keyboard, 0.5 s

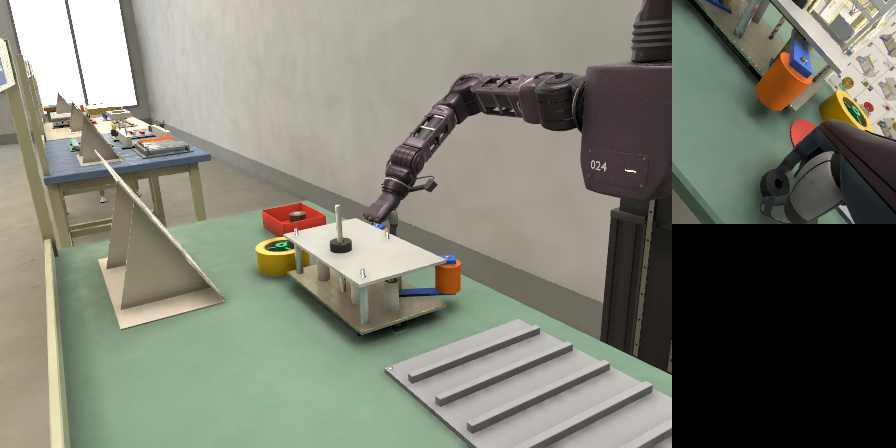R 81 429 1178, 0 100 0, -79 0 -61, 14, tips 12 19 105, 12 55 107, 5 37 63, -8 33 55, -18 33 51. Base. Camera 445, -2 30 95, 100 7 0

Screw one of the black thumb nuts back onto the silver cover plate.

> r15 x14 thumb 1 10 -3 index 2 -9 -4 middle 0 0 -5 ring 0 0 -4 little 1 1 -3
